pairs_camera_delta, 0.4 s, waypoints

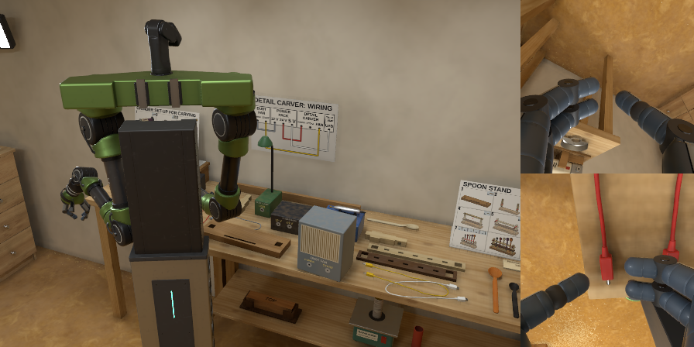R -388 254 2207, 1 92 39, 94 12 -33, 30, tips 0 -24 130, 12 23 131, -12 23 131. L -766 179 1997, -4 73 68, -99 6 -12, 15, tips 0 17 145, 12 -16 146, -12 -16 146. Base. Camera 2030, 0 -91 -42

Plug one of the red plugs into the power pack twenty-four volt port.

R: position x=+0 y=+24 z=+12 rotation rx=-0.8 ry=+0.5 rz=-0.2 grip=-4 thumb thumb_x=+0 thumb_y=+3 thumb_z=-2 index index_x=+0 index_y=-2 index_z=-1 middle middle_x=+0 middle_y=-2 middle_z=-1 | L: position x=+0 y=+0 z=+0 grip=+1 thumb thumb_x=+0 thumb_y=+0 thumb_z=+0 index index_x=+0 index_y=+0 index_z=+0 middle middle_x=+0 middle_y=+0 middle_z=+0 | base forward=+0 left=+0 turn_left=+0.0
